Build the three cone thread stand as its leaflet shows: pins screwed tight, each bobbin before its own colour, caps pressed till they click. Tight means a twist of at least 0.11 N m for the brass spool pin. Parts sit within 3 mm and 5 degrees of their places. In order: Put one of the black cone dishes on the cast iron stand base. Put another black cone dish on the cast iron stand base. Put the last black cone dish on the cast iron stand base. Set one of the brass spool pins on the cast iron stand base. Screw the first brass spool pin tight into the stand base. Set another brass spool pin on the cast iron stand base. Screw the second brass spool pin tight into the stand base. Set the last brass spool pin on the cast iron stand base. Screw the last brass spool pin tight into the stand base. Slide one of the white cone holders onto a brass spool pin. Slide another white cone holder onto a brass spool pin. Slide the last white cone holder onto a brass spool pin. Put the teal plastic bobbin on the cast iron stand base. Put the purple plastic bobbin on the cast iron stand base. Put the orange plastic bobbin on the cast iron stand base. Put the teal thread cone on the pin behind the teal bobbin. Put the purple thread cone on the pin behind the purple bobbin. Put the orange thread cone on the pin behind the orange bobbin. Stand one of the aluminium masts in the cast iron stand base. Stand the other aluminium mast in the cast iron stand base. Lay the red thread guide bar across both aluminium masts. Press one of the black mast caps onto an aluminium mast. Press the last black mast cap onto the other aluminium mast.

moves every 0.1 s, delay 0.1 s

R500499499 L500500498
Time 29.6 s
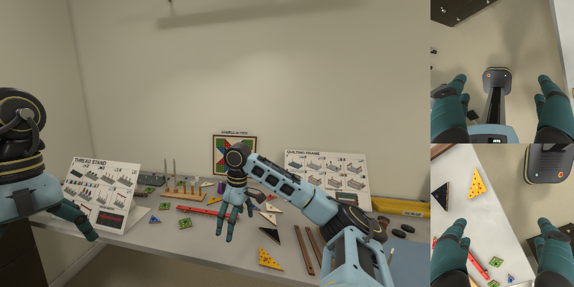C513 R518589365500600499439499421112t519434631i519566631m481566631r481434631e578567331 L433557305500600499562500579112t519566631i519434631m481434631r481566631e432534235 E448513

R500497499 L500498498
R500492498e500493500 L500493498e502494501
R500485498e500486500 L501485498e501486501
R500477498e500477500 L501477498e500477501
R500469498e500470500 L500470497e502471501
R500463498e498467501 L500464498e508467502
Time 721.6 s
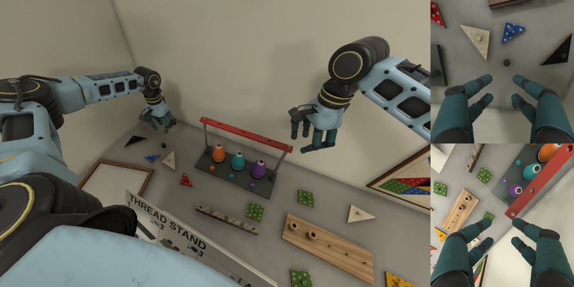C550 R568588328499600501469499595032t518475631i519524631m481523631r481477631e604547261 L444631381501600499407501537032t519524631i519476631m481476631r481524631e410552316 E528550

R543500478499475500500m500501500 L493535499
R543499478500475500500t500502499i500498499m500499500r500501500 L495530498
R542499478500476499500t500501500i500499500 L497524498
R538500479500477499500i500498499m500499500r500502499 L499518498
R534500481499480499500i500499500r500501500
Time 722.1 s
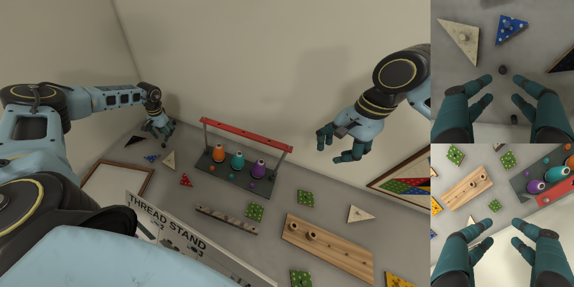C550 R584588320499600501440499580030t519477631i519523631m481523631r481477631e614549250 L442643381501600500407501537032t519524631i519476631m481476631r481524631e412555317 E528550

R529500484499483500500 L500505498
R523499487499486500500
R517499490500489500500i500501500
R511499493 L500499499
hold
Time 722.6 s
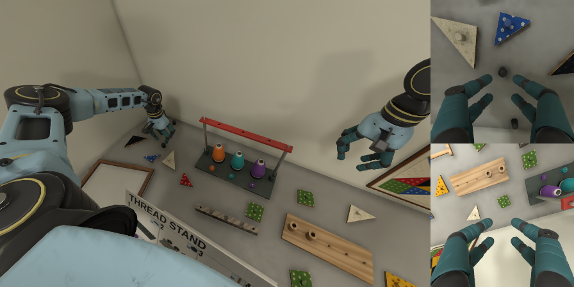C550 R593588316499600500426499567030t519477631i519523631m481523631r481478631e618549244 L442644381501600500407501537032t519524631i519476631m481476631r481524631e412556317 E528550

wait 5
R500499499 L501498498
hold
hold
R500500499
hold
hold
L500502499
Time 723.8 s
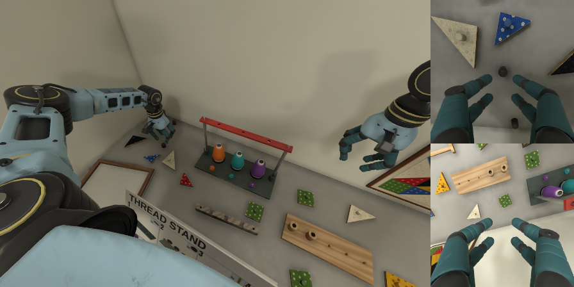C550 R593588316499600500425499566030t519477631i519523631m481523631r481478631e618549244 L442644381501600500407501537032t519524631i519476631m481476631r481524631e412556317 E528550

L500506499t500499500i500501500m500501500r500499500
L500512499i500500501m500500501r500500501
L500515499i500501500m500501500r500499500
L499517499
L500516499
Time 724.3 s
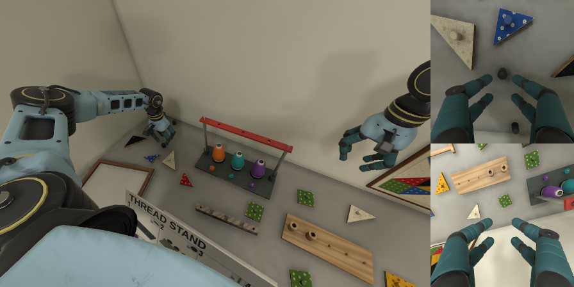C550 R593588316499600500425499566030t519477631i519523631m481523631r481478631e618549244 L442648381501600500407501537031t519524631i519477631m481477631r481523631e414557318 E528550

L499514498
L500510498
L500506498
hold
hold
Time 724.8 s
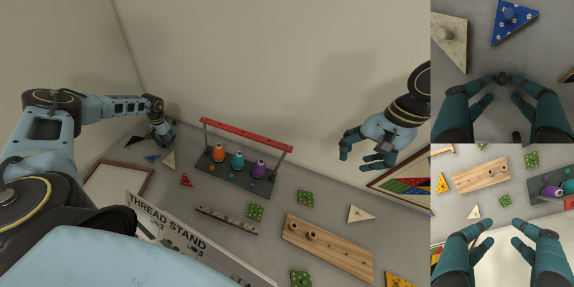C550 R593588316499600500425499566030t519477631i519523631m481523631r481478631e618549244 L441653381501600500407501537031t519524631i519477631m481477631r481523631e415559319 E528550

Lt500495500i500505500m500505500r500496500
hold
Lt500495500i500505500r500496500
Lt500495500i500505500m500505500r500496500
Lt500495500i500505500m500505500r500496500
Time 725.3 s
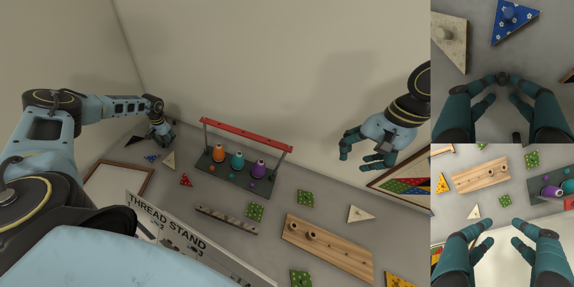C550 R593588316499600500425499566030t519477631i519523631m481523631r481478631e618549244 L441653381501600500407501537019t519517631i519483631m481482631r481519631e415559319 E528550

Lt500495500i500505500r500496500
Lt500501500i500500499m500505500r500496500
Li500500499m500505500r500496500
Lr500496500
Lm500505500r500496500
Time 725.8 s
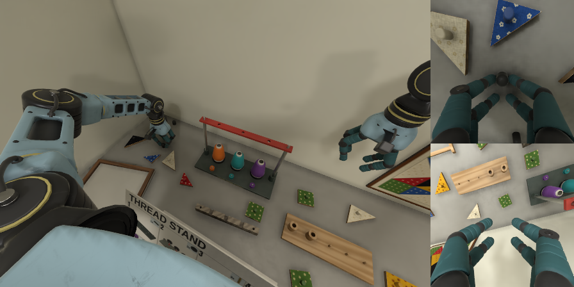C550 R593588316499600500425499566030t519477631i519523631m481523631r481478631e618549244 L441653381501600500407501537019t519518631i519483631m481489631r481513631e415559319 E528550

Lm500505500r500496500
Lm500505500r500496500
Lm500504500r500496500
Lr500496500
Lt500499500m500501500r500497500
Lt500492498i500510497m500510495r500491496
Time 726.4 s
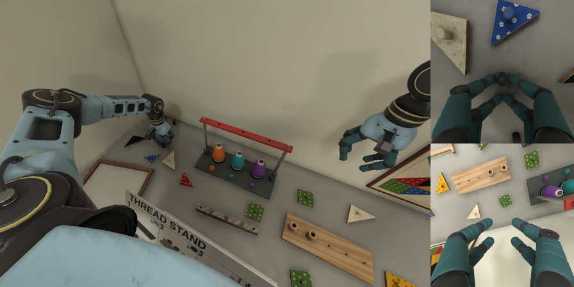C550 R593588316499600500425499566030t519477631i519523631m481523631r481478631e618549244 L441653381501600500407501537019t519518631i519483631m481494631r481508631e415559319 E528550

Lt500486495i500519492m500519489r500482490
Lt500483492i500525488m500525484r500476485
L501497499m500524485
L501494499i500525488m500524485
L501490499t500486494
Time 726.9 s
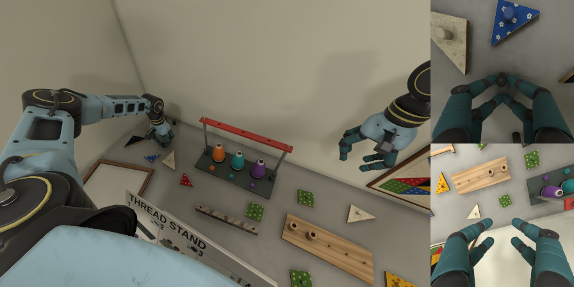C550 R593588316499600500425499566030t519477631i519523631m481523631r481478631e618549244 L441653381501600500407501537013t519514630i519485630m481496630r481506630e415559319 E528550

L500487499
L500485499
L500483499
L500483499
L500483499
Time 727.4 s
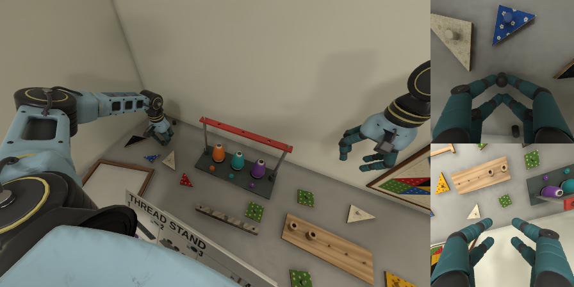C550 R593588316499600500425499566030t519477631i519523631m481523631r481478631e618549244 L441648381501600500407501537013t519514630i519485630m481496630r481506630e413557318 E528550

L501485498
L501487498
L501489499
L501491499
L500494499
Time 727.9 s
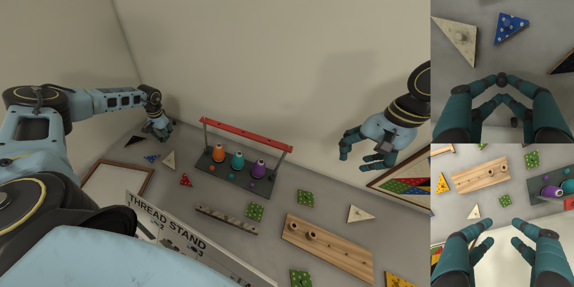C550 R593588316499600500425499566030t519477631i519523631m481523631r481478631e618549244 L441643381501600500407501537013t519514630i519485630m481496630r481506630e412555317 E528550

hold
hold
hold
L503492498
L505485498
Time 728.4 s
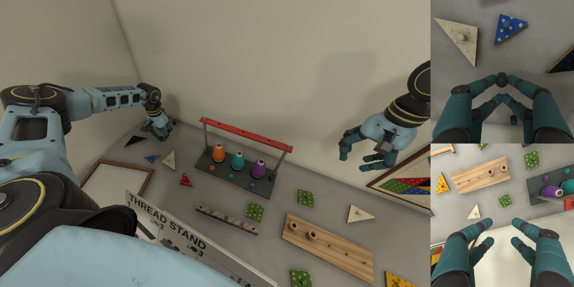C550 R593588316499600500425499566030t519477631i519523631m481523631r481478631e618549244 L441642381501600500407501537013t519514630i519485630m481496630r481506630e412555317 E528550

L509474497500501500500
L511465497500502500500e497489499
L514457496e496487499
L516450496500502500500e497486498
L517447495500502500500e499487499
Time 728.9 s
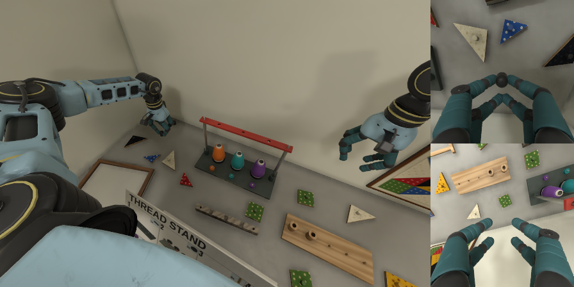C550 R593588316499600500425499566030t519477631i519523631m481523631r481478631e618549244 L446628380501600501408501539013t519514630i519485630m481496630r481506630e410551315 E528550

L518446495500502500500
L518447495500503500500
L518447494
L518448495499503500500
L519448495
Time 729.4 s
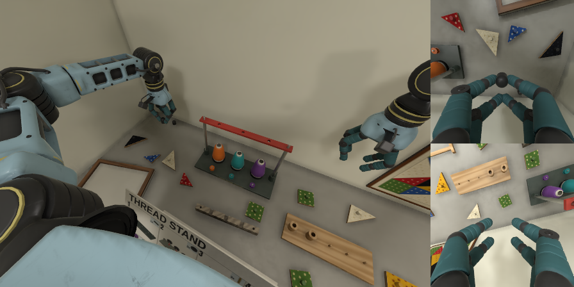C550 R593587316499600500425499566030t519477631i519523631m481523631r481478631e618549244 L452608379501600501409501542013t519514630i519485630m481496630r481506630e409547315 E528550

L520450494499502500500
L522454493500502500500
L526459492500502500500i500526487
L529466491500502500500
L534472490e519485510
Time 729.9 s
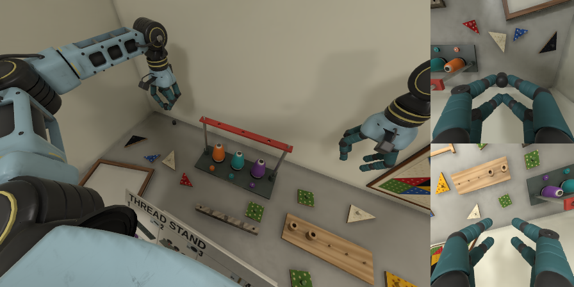C550 R593587316499600500425499566030t519477631i519523631m481523631r481478631e618549244 L461591377501600501410501544013t519514630i519485630m481496630r481506630e413542317 E528550

Re499498502 L538479489
L543486486
L546492484
L548496483
L548498484
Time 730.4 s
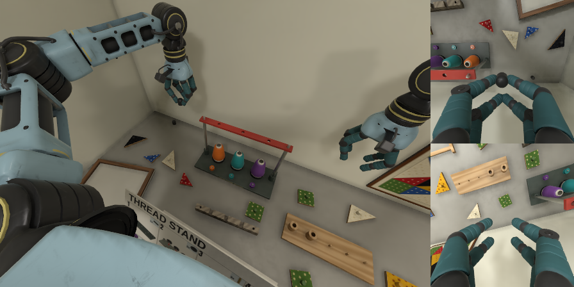C550 R593587316499600500425499566030t519477631i519523631m481523631r481478631e618549244 L477585373501600501410500545013t519514630i519485630m481496630r481506630e420537321 E528550

L545499485
L539499486
L531500489
L523500491
L514500494
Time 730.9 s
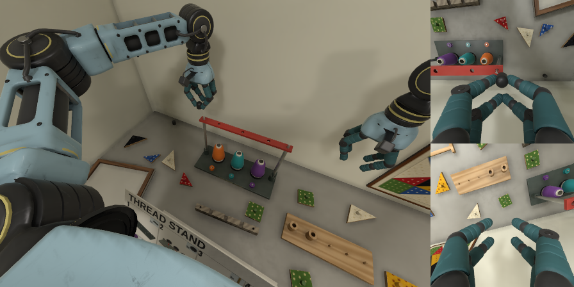C550 R593587316499600500425499566030t519477631i519523631m481523631r481478631e618549244 L492585369501600500411500545013t519514630i519485630m481496630r481506630e428535325 E528550

hold
hold
hold
hold
L500502499t500481491i500533479m500531477r500469478
L499505500t500479490i500535477m500533475r500468476
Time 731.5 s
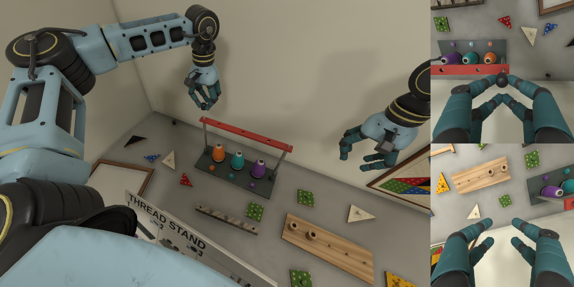C550 R593587316499600500425499566030t519477631i519523631m481523631r481478631e618549244 L494586368501600500411501545012t519514630i519485630m481496630r481506630e430535325 E528550

L499509500
L499512501m500533475
L499514501
L499515500
L499514500
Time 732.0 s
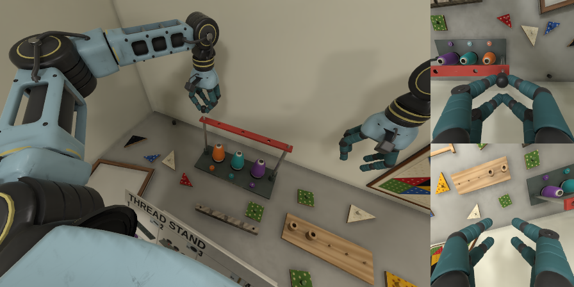C550 R593587316499600500425499566030t519477631i519523631m481523631r481478631e618549244 L494590369501600500411501545012t519514630i519486630m481496630r481506630e429537326 E528550

L499513499
L499510498
L499507498
L500504499
hold
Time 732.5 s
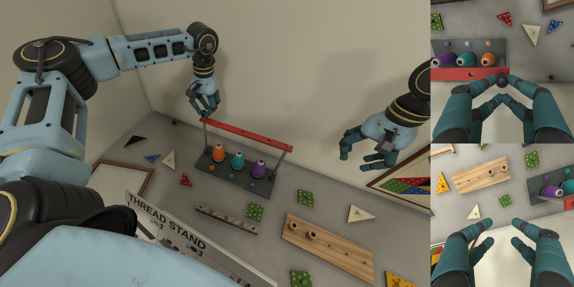C550 R593587316499600500425499566030t519477631i519523631m481523631r481478631e618549244 L493594369501600500411501545012t519514630i519486630m481496630r481506630e429538326 E528550

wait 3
Lt500478489i500537475m500535473r500466474
L500500499
L499502498m500535472
L499503498
L499504498
L500504498
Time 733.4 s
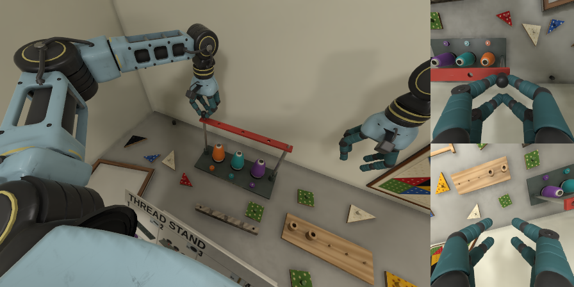C550 R593587316499600500425499566030t519477631i519523631m481523631r481478631e618549244 L493595369501600500411501545012t519514630i519486630m481496630r481506630e429539326 E528550

L500504499
L500504499
L500504499
L500504498
L500504498
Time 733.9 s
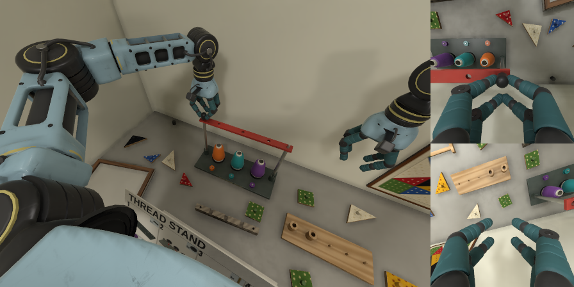C550 R593587316499600500425499566030t519477631i519523631m481523631r481478631e618549244 L493597369501600500411501545012t519514630i519486630m481496630r481506630e429539326 E528550

hold
L499503499
hold
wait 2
L500503499
L500504499
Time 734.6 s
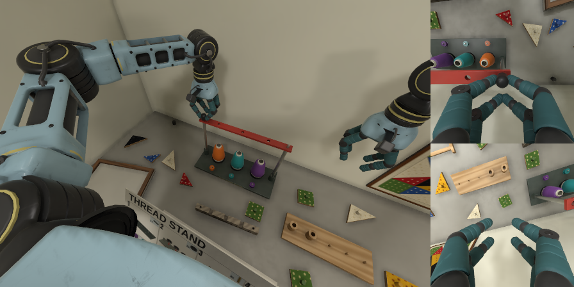C550 R593587316499600500425499566030t519477631i519523631m481523631r481478631e618549245 L494598369501600500411501545012t519514630i519486630m481496630r481506630e429540326 E528550

L500505499
hold
L499506500
hold
L499507500
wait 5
L499507500
L499508500
L500509499
Lt500475487i500535478r500465473
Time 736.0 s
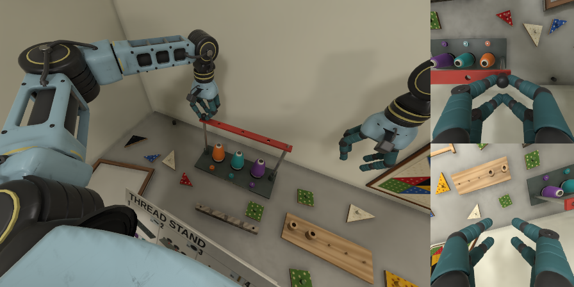C550 R593587316499600500425499566030t519477631i519523631m481523631r481478631e617549245 L494598369501600500411501545011t519514630i519487629m481496630r481506630e429540327 E528550

hold
L499509500
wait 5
L499508500
L499507500
L499506500
L499505500
L499503499
L499501499
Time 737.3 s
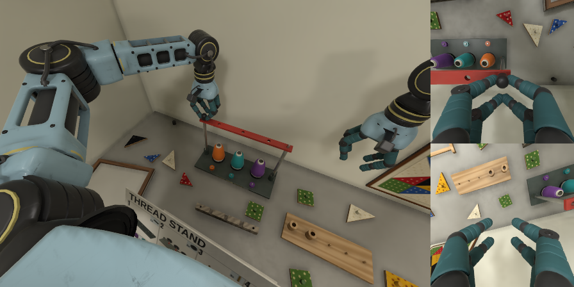C550 R593587316499600500425499566030t519477631i519523631m481523631r481478631e617549245 L494598369501600500411501545011t519514630i519486629m481496630r481506630e430540327 E528550

L499500499
L499498499
R499499499 L500497499
hold
L500496498
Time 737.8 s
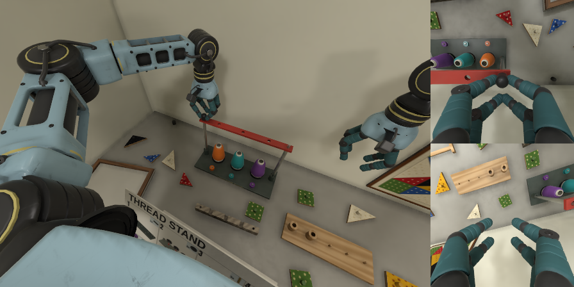C550 R593587316499600500425499566030t519477631i519523631m481523631r481478631e618548244 L494598369501600500411501545012t519513630i519486630m481496630r481506630e429540326 E528550

hold
Lt500476487i500536476
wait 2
L500500499
L500501499
L500502500
